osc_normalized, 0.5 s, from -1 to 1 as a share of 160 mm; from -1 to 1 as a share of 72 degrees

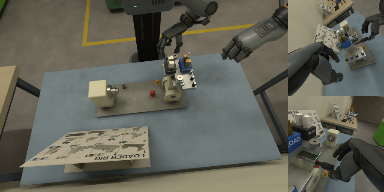R 447 58 215, 46 -13 -88, 0 -99 14, 39, tips 16 19 123, 26 75 125, 6 74 125, -13 41 67. L 590 243 344, 0 0 -100, -26 97 0, 19, tips 16 -22 124, 26 -71 125, 6 -44 75, -13 -40 66. Base. Camera 882 -75 752, -40 -1 -92, 10 99 -5

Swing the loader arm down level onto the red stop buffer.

[0.034, -0.010, -0.064, 0.000, 0.000, 0.000, 0.18, 0.000, 0.000, 0.000, 0.000, 0.000, 0.000, 0.000, 0.000, 0.000, 0.000, 0.000, 0.000, 0.000, 0.000, 0.000, 0.000, 0.000, 0.000, 0.60, 0.000, 0.000, 0.000, 0.000, 0.000, 0.000, 0.000, 0.000, 0.000, 0.000, 0.000, 0.000, 0.000, 0.000, 0.000]
